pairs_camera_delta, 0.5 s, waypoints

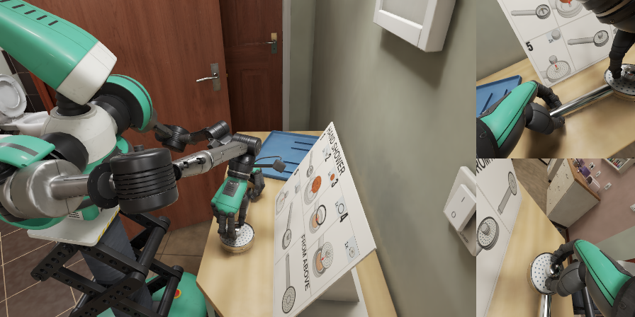R -5 184 775, 8 84 53, -51 49 -70, 36, tips 15 22 125, 24 72 126, 6 72 126, -10 40 65, -22 39 59. L 32 114 932, 0 98 22, -97 -5 22, 19, tips 15 -29 125, 23 -63 126, 6 -63 126, -10 -43 56, -22 -42 51. Base. Camera 611, -8 -84 -53

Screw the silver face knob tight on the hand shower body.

R: position x=+0 y=+0 z=+0 rotation rx=-5.1 ry=-50.7 rz=-32.1 thumb thumb_x=+0 thumb_y=+0 thumb_z=+0 index index_x=+0 index_y=+1 index_z=+0 middle middle_x=+0 middle_y=+0 middle_z=+0 ring ring_x=+0 ring_y=+0 ring_z=+0 little little_x=+0 little_y=+0 little_z=+0 | L: position x=+1 y=+1 z=+0 rotation rx=+0.6 ry=-0.3 rz=-0.3 grip=-15 thumb thumb_x=+2 thumb_y=-16 thumb_z=-4 index index_x=-2 index_y=+12 index_z=-4 middle middle_x=+0 middle_y=+5 middle_z=-2 ring ring_x=+0 ring_y=+0 ring_z=+0 little little_x=+1 little_y=+0 little_z=+0 | base forward=+0 left=+0 turn_left=+0.0
